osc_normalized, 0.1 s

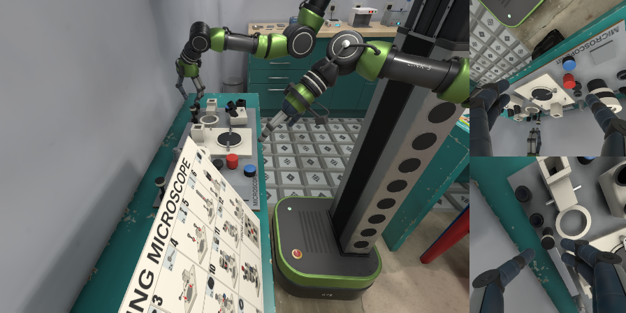R 631 -161 909, 0 0 -100, -94 33 0, 37, tips 0 -27 146, 12 27 146, -12 27 146. L 315 146 951, 35 -31 -88, 65 76 -1, 109, tips 0 64 145, 12 -62 147, -12 -62 147. Base. Camera 394 696 1279, 6 -78 -62, -100 -6 -2

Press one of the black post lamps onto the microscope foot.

[0.002, -0.001, -0.001, 0.000, 0.000, 0.000, 0.41, 0.000, 0.000, 0.000, 0.000, 0.000, 0.000, 0.000, 0.000, 0.000, -0.023, 0.022, 0.011, -0.007, -0.008, 0.006, -0.74, 0.000, 0.000, 0.000, 0.000, 0.000, 0.000, 0.000, 0.000, 0.000, 0.000, 0.000, 0.000]
